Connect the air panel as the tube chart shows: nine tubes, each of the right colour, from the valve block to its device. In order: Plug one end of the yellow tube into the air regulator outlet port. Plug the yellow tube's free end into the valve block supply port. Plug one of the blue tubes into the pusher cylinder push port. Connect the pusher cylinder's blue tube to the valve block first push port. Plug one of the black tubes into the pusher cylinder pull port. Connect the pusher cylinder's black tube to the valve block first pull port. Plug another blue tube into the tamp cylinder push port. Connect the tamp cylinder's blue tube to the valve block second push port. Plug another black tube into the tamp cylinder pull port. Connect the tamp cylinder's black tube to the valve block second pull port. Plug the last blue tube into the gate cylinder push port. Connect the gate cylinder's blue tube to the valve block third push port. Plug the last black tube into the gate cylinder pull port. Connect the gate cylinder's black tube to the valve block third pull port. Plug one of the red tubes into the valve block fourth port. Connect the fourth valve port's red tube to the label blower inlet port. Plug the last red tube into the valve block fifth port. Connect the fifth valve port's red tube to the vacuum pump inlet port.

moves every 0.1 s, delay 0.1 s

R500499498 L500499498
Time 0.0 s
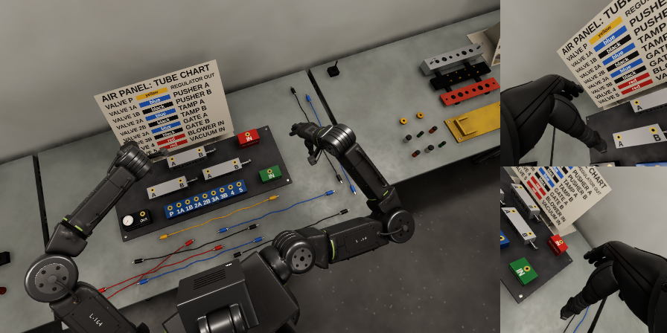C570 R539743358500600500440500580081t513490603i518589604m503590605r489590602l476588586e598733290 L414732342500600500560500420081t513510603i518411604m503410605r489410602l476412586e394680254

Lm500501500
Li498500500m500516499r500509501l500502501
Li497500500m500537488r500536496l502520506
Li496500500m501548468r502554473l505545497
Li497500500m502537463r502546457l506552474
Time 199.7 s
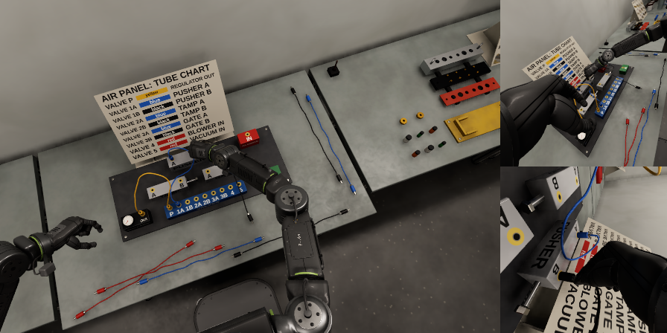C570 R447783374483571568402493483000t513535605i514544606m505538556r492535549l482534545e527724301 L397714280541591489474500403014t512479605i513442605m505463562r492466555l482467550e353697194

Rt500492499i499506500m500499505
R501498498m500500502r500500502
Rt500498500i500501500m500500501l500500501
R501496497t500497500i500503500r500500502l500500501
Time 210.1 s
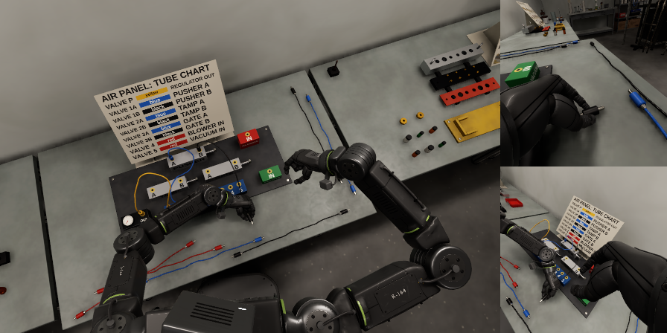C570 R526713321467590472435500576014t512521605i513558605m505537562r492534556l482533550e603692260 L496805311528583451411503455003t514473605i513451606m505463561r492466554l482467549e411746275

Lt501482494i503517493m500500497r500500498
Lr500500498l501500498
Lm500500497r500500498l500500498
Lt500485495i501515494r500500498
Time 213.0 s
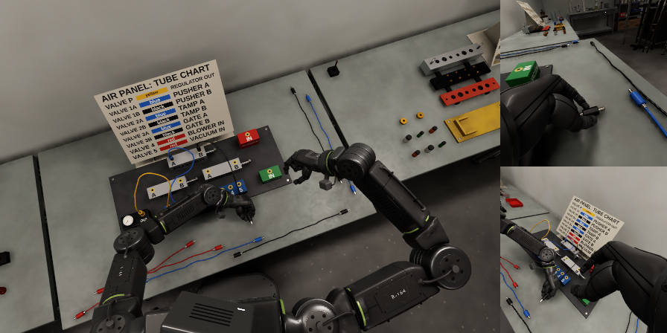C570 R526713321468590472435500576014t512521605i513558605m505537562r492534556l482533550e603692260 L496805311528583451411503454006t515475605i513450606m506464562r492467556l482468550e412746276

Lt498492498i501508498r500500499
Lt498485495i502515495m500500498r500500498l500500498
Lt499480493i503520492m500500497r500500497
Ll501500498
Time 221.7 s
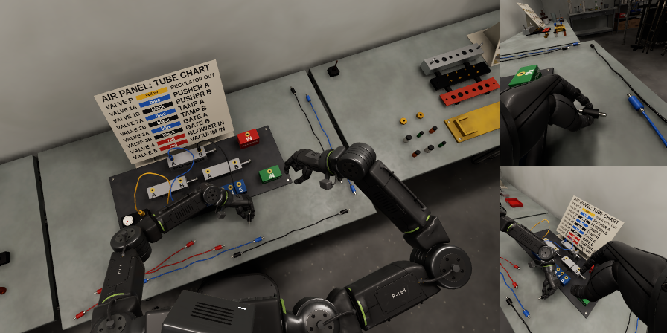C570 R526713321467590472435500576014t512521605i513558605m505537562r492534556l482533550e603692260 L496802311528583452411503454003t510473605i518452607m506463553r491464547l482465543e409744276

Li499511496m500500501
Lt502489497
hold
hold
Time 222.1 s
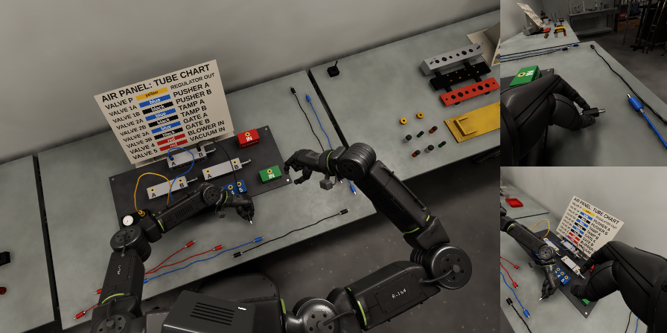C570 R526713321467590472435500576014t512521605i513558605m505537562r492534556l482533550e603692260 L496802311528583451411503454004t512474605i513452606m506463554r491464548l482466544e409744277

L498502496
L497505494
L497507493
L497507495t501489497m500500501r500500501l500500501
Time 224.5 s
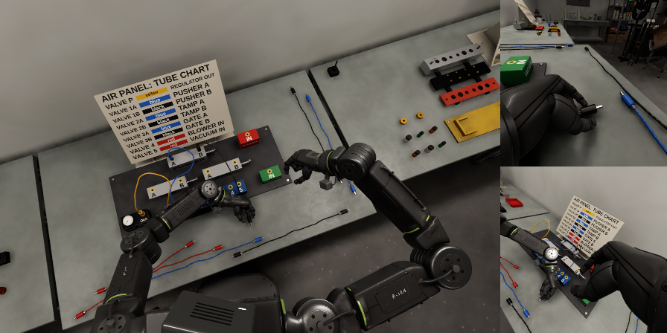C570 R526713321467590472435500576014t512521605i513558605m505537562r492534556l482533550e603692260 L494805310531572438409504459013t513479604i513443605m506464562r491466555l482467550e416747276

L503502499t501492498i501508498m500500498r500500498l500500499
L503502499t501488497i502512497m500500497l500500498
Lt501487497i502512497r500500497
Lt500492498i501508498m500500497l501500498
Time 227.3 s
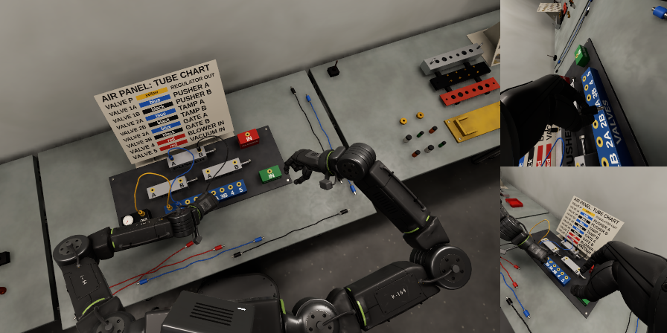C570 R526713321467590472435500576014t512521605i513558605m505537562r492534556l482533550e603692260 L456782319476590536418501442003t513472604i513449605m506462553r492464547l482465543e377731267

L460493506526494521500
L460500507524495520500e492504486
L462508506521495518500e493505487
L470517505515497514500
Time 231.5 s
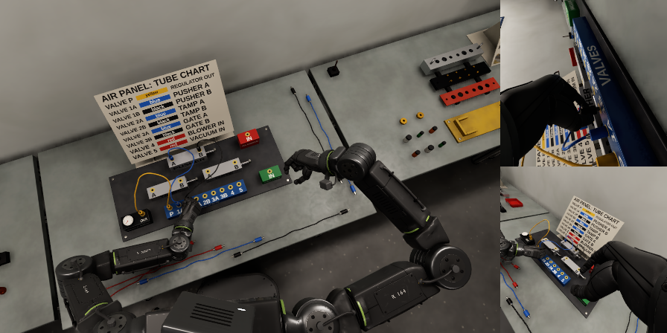C570 R526713321467590472435500576014t512521605i513558605m505537562r492534556l482533550e603692260 L438792323452555568423511437003t512471604i513449605m506462553r491464547l481465543e376740255

hold
hold
L499500499
L499499499t503490497i501511496
Lt501497499i500504499
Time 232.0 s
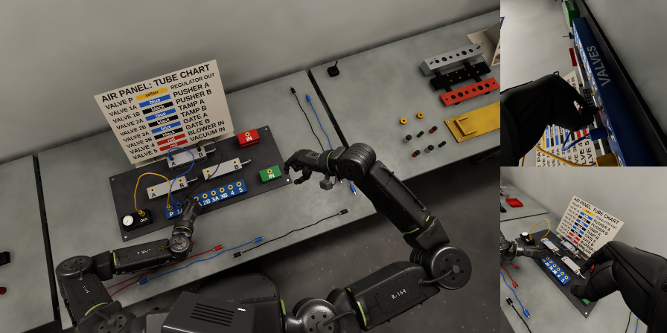C570 R526713321467590472435500576014t512521605i513558605m505537562r492534556l482533550e603692260 L438792323452555568423511437003t513471604i514449605m506462553r491464547l481465543e376740255

Lt500501500i500499500
Lt500501500
Lt500502500i501498500
Lt500502500i500498500
Lt500503500i500497500
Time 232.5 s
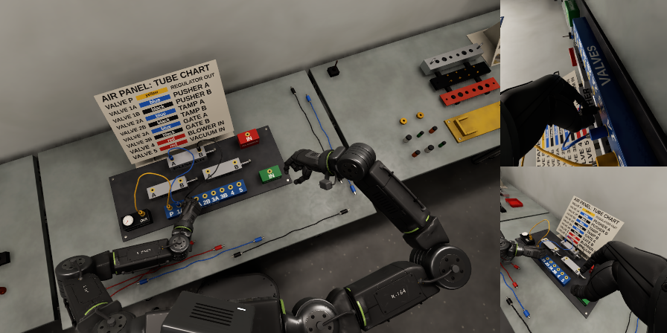C570 R526713321468590472435500576014t512521605i513558605m505537562r492534556l482533550e603692260 L438792323452555568423511437007t512474604i514446605m506462553r491464547l481465543e375740255

L499499499t500503500
Lt500503500m500501504r500501504l500500501
Li499499500m500500505r500501503l501502504
Lm499500506r500502506l500501503
L500494500496501499500m499500505l501501505
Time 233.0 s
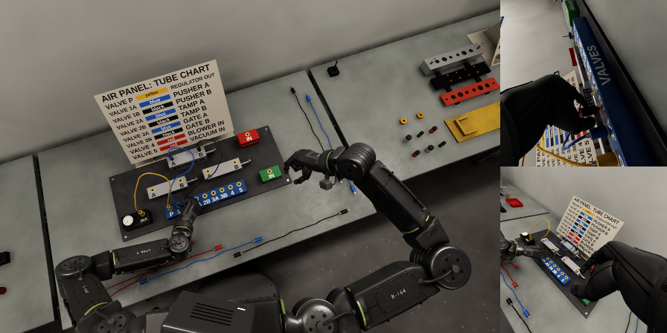C570 R526713321468590472435500576014t512521605i513558605m505537562r492534556l482533550e603692260 L438792323452555568423511437011t512477604i513444605m506463557r491465550l482466545e375740255

L500489501492501499500m500500502r500501504
L500484502489501498500m500500502l501501503
L500485501489501498500m500500502l500500501
L500488501492500498500r500500501l500500501
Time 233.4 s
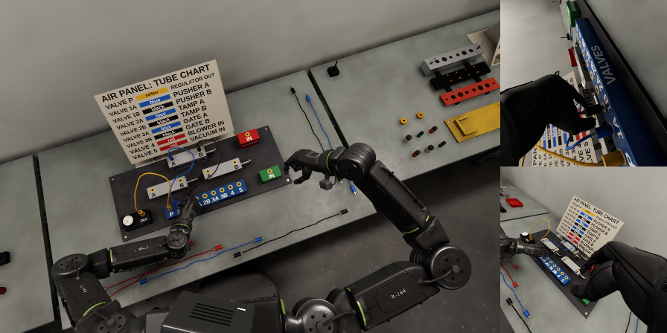C570 R526713321467590472435500576014t512521605i513558605m505537562r492534556l482533550e603692260 L438789323453562563423506437011t512477604i513443605m505463560r491466555l482467549e373736257

Ll500500501
Lm500500501
hold
hold
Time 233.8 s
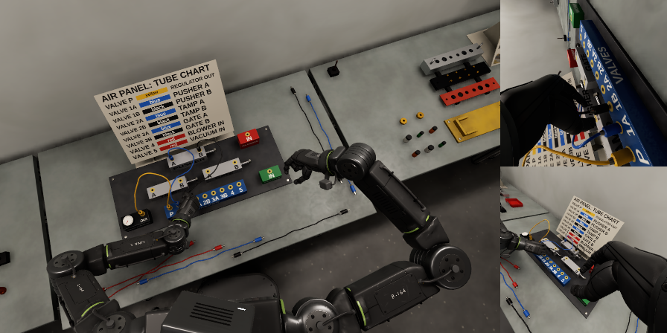C570 R526713321467590472435500576014t512521605i513558605m505537562r492534556l482533550e603692260 L439787323454566560423504437011t512477604i513443605m505463562r491466555l482467550e373735258

L499500499t500499500i500502500
Lt501492498i501509498m500500499r500500499l501500499e500497503
L498500499t500496500i500505500m500500501r501500500l501500500
Li500504500
Lt500500501i500501501m500500501
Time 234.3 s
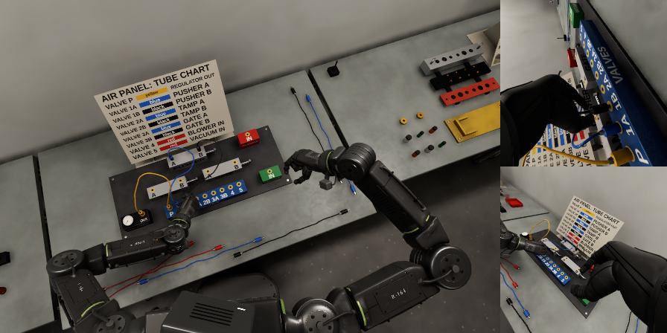C570 R526713321467590472435500576014t512521605i513558605m505537562r492534556l482533550e603692260 L438787323454566560423504437003t513473603i513449605m505464562r492466555l482467550e373734258

Lt500498501i500504501
Lt500497500i500504500
Lt500496500i501506500
Lt500495500i501507499r499500500
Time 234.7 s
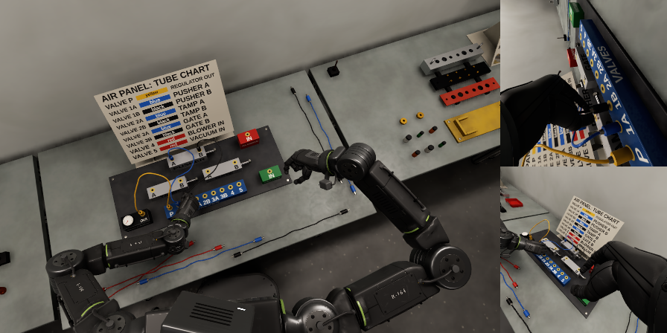C570 R526713321468590472435500576014t512521605i513558605m505537562r492534556l482533550e603692260 L438787323454566560423504437000t513471604i513453606m505464563r492466555l483467550e373734259

hold
Lt500496500i501506498
Lt500495500i501506498
Lt500494500
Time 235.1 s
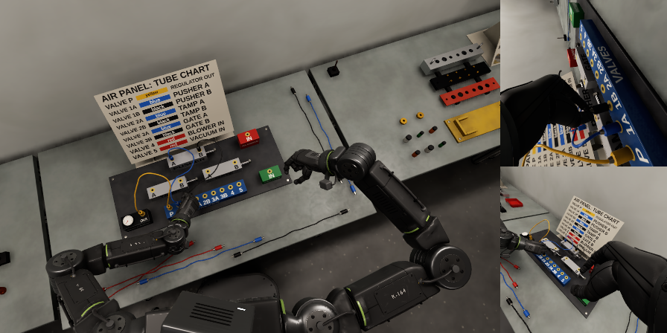C570 R526713321467590472435500576014t512521605i513558605m505537562r492534556l482533550e603692260 L438787323454566560423504437000t513468605i514456606m505464563r491467555l483467550e373734259

Lt500495499i500503499
Lt501486495i502513495m500500498r500500499l500500499
Lt503476489i505523489m500500497r500500497l500500498
Lt504472486i506527486
Lm500500497l501500498
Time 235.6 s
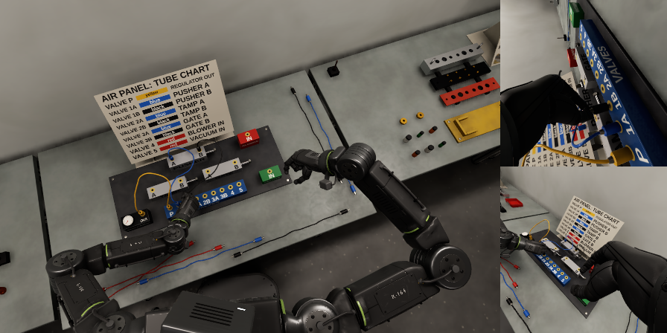C570 R526713321468590472435500576014t512521605i513558605m505537562r492534556l482533550e603692260 L438787323454566560423504437000t512467605i514457605m505464561r491467554l482467549e373734259

L500502499m500500497r500500498l501500498
L499504499r500500498
L499505499i505525486m500500497r500500498l500500498
L498506499r500500498l500500498
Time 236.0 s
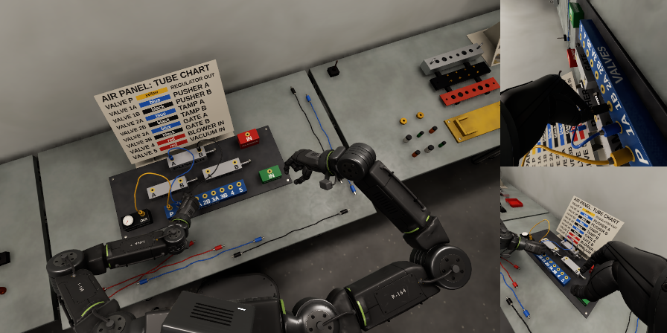C570 R526713321467590472435500576014t512521605i513558605m505537562r492534556l482533550e603692260 L438787323454565560423504437000t513468605i514458605m505463558r492467552l483467547e373734259

L498507499m500500497r500500498
L497508499r500499498l500499498
L497508499m500500498r500499498
L497509499m500499498
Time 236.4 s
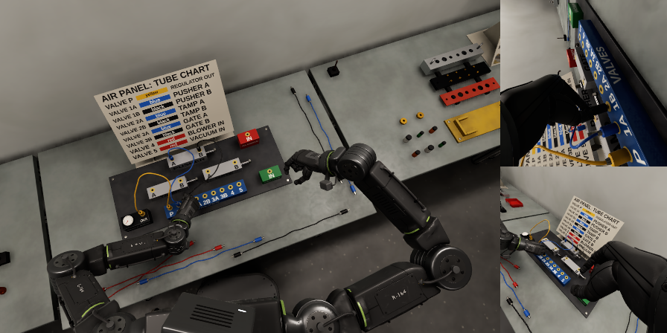C570 R526713320467590473435500576014t512521605i513558605m505537562r492534556l482533550e603692260 L438788323454565560423504437000t513468605i514458605m505463554r492466549l482467544e373735258

L497509498r500499499l500499499
L497509498r500499499
L497509499
L497509499r500499499
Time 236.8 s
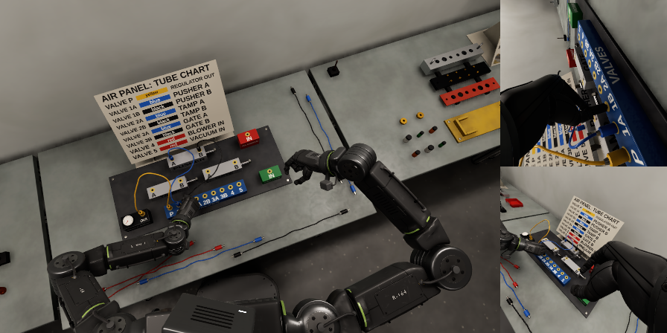C570 R526713320467590473435500576014t512521605i513558605m505537562r492534556l482533550e603692260 L438788323454565561423504437000t512467605i514458605m505463553r492465548l482465543e373735258

hold
Lr500499499
hold
hold
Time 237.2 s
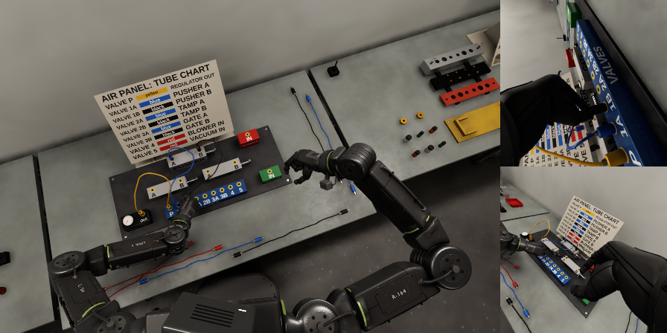C570 R526713321467590472435500576014t512521605i513558605m505537562r492534556l482533550e603692260 L438789323454565561423504437000t512467605i514458605m505462553r492464547l482465543e373735258

hold
L499501499
L500497500i505525486
L500497500t502479491i503518491m500500502r500501501l500500501
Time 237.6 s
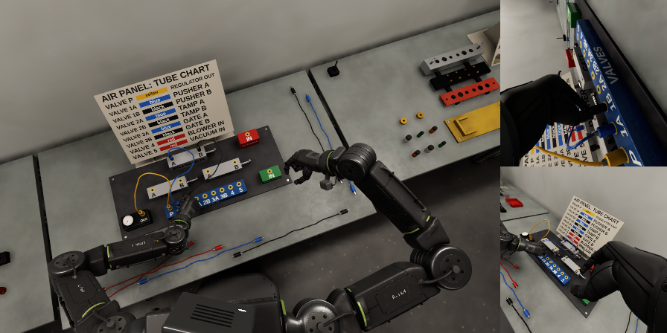C570 R526713321467590472435500576014t512521605i513558605m505537562r492534556l482533550e603692260 L438789323454565560423504437000t513467605i514458605m505462553r492464547l482465543e373735258

Lt501493497i501504498m500501506r500501505l500501503
Lt500503499i499494500r500503506l500501504
Lt500504499i499493500m500500505r500501507
Lt500505500i498492500m500500505
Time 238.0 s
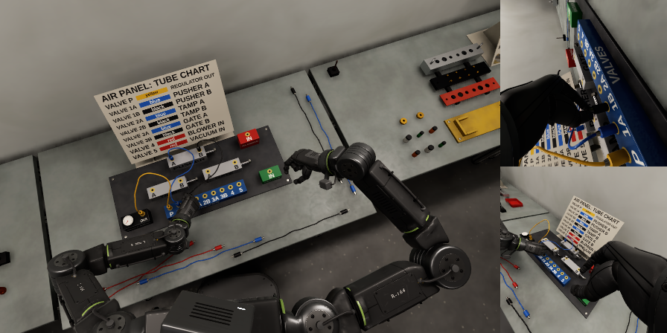C570 R526713321468590472435500576014t512521605i513558605m505537562r492534556l482533550e603692260 L438788323454566560423504437000t513469604i514454605m505463559r492467553l482466547e373735258

Li499495500m500501503l500500501
L499499499t500501500i500498500m500500502l500500501
L500497498t500503500i500497500m500500501l500500501
L506488491t500508500i499492500l501501503
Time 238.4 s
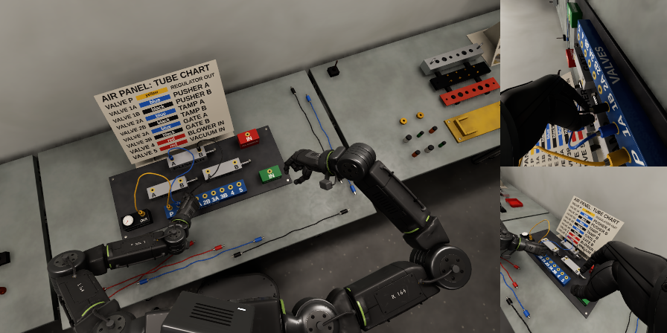C570 R526713321467590472435500576014t512521605i513558605m505537562r492534556l482533550e603692260 L438788323454566560423504437002t513472604i513450605m505464562r492466555l481466548e373735258

L512478483499500499500
L515467479493500495500
L515462480486501489500t500502500i500498500
L512462484480501483500e487473507
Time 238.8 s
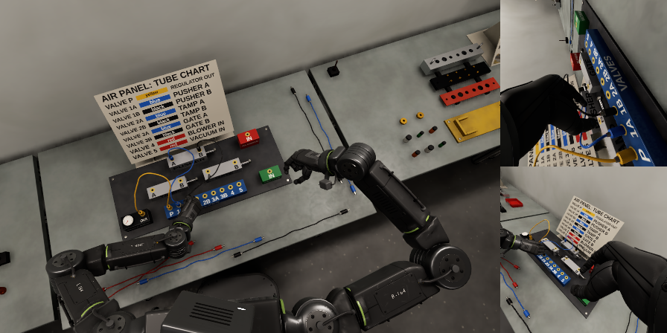C570 R526713321467590472435500576014t512521605i513558605m505537562r492534556l482533550e603692260 L442781318456569557423504437014t513479604i512442605m505464562r492466555l482467550e373734258

L511466486476502480500e486469507
L513474487474501478500
L516483486473501478500
L520491486473501477500
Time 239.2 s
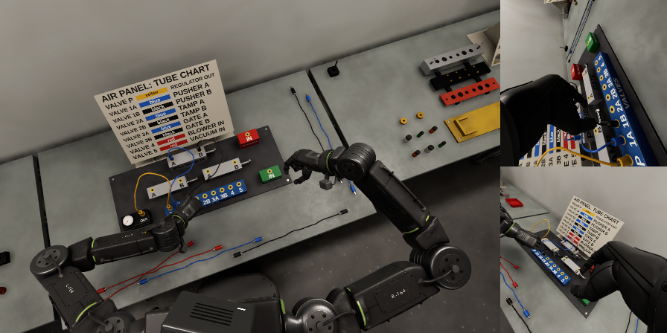C570 R526713321467590472435500576014t512521605i513558605m505537562r492534556l482533550e603692260 L448771312477592533422503437014t513480604i513442605m505464562r492466555l482467550e368724261

L521497486473500477500
L520502487474496477500
L519505488476491477500
L518507489477487477500
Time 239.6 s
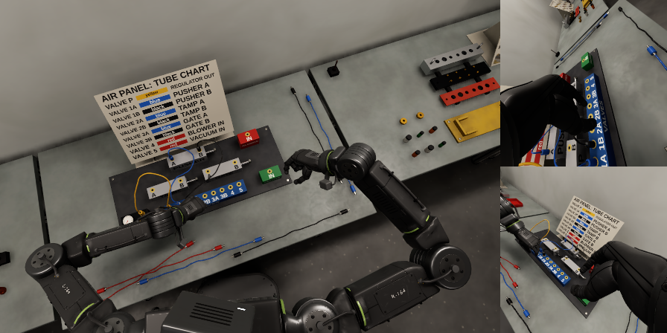C570 R526713321467590472435500576014t512521605i513558605m505537562r492534556l482533550e603692260 L455771307501600503425503433014t513480604i513442605m505464562r492466555l482467550e368723261

L517508489479485477500
L517509488481484477500
L517510487482483477500
L517511486484481476500
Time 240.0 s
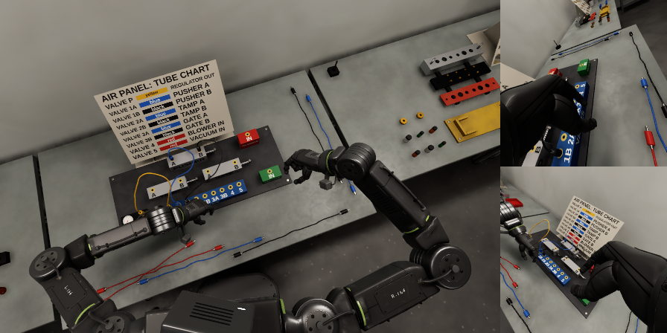C570 R526713321468590472435500576014t512521605i513558605m505537562r492534556l482533550e603692260 L462774303528594483440504420014t513480604i513442605m505464562r492466555l482467550e368727258

L517512486486480476500
L517512485488479476500
L518512484490478477500
L522513481493476481500
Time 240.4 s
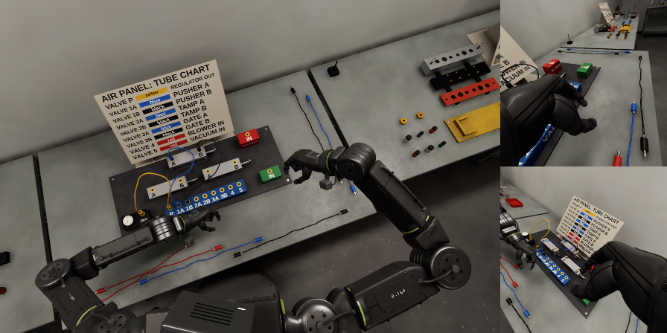C570 R526713321467590472435500576014t512521605i513558605m505537562r492534556l482533550e603692260 L468777299554582479458504409014t513479604i513442605m505464563r492466555l482467550e369734252

L526514478496473486500
L530516476499469492500
L532517476501466496500
L534519476501464499500e575555424
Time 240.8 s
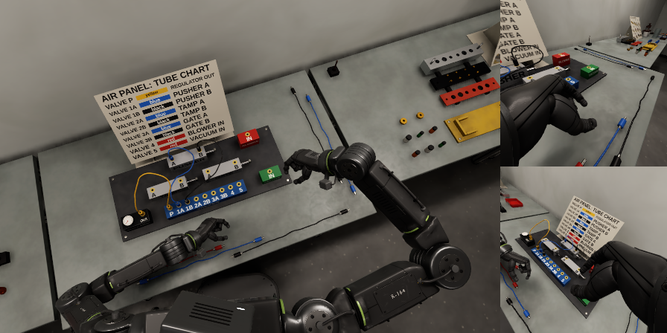C570 R526713321468590472435500576014t512521605i513558605m505537562r492534556l482533550e603692260 L479783292571571497493503400014t513479604i513442605m505464563r492466555l482467550e381755231

L535521476501465500500e583543424
L532525480500470501500e577528436
L526527486501477501500
L516521492
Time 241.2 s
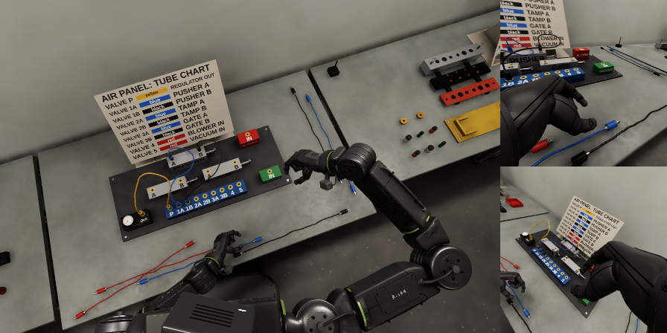C570 R526713320467590472435500576014t512521605i513558605m505537562r492534556l482533550e603692260 L490790286567570522528503404014t513479604i513442605m505464563r492466555l482467550e406767209

hold
L502503499500498500500
hold
L500500499
